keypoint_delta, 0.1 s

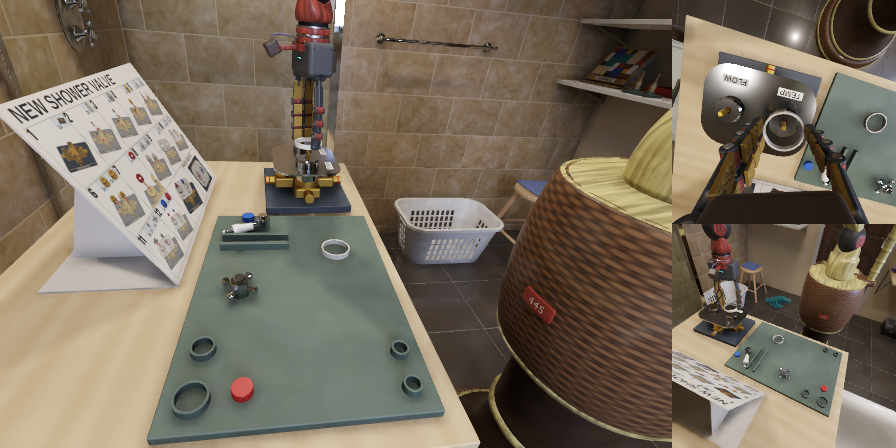R -42 212 725, 0 100 -1, 47 0 -88, 58. Camera 372, 4 51 86, 100 -8 0

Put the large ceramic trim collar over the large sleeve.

R500505500502500496498500504
